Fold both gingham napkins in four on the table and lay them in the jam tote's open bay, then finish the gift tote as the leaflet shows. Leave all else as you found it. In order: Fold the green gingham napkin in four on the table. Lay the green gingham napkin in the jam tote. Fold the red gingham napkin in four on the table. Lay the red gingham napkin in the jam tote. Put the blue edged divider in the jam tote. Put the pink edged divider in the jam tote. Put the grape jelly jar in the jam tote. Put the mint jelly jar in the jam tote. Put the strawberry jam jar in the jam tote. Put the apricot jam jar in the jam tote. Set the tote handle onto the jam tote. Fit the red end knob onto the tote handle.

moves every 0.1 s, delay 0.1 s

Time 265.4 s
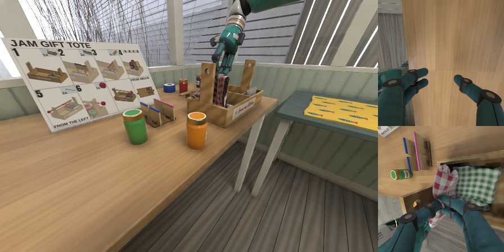C530 R523520371467588467562547562000t500493646i512506647m488506646e588464330 L391525232500600500430500571049t500534646i512467646m488468646e392463157 E455530

R503504502
hold
R500500500
hold
hold
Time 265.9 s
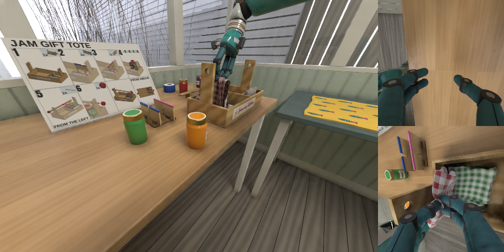C530 R524523372467589468563546563000t500493646i512506647m488506646e588465330 L391525232500600500430500571049t500534646i512467646m488468646e392463158 E455530

hold
hold
R500500500
hold
R501501501500500499500
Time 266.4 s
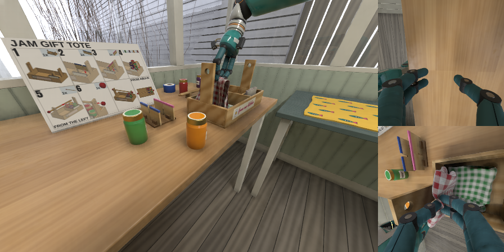C530 R524523372467589468563546563000t500493646i512506647m488506646e588465330 L391525232500600500430500571049t500534646i512467646m488468646e392463158 E455530

R502502502501500498500
R503504504503500497500
R505507506504500496500
R507509507505500495500
R508511507506500493500
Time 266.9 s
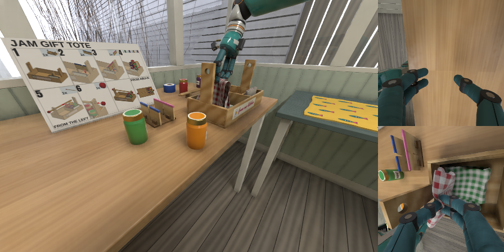C530 R526524373471591472565541565000t500493646i512506647m488506646e588465331 L391525232500600500430500571049t500534646i512467646m488468646e392463158 E455530

R508511507507500493500
R508512508507500493500
R509512509506500493500
R508511509506500494500
R509511509506500494500
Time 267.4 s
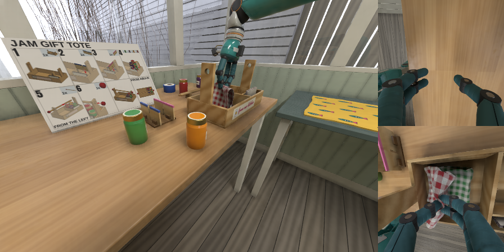C530 R531531378483597483569524568000t500493646i512506647m488506646e587465331 L391525232500600500430500571049t500534646i512467646m488468646e392463158 E455530

R509511508506500494500
R508511508506500494500
R508511508506500494500
R507511507505500495500
R506511507505500496500
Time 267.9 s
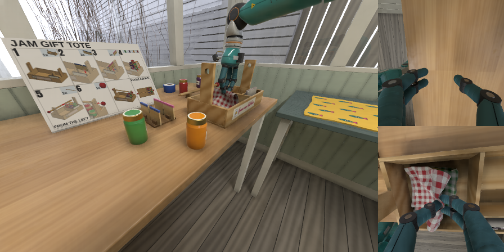C530 R536537383494600494571509570000t500493646i512506647m488506646e587466331 L391525232500600500430500571049t500534646i512467646m488468646e392463158 E455530

R505509505504500497500
R504506503503500497500
R503504502
hold
hold
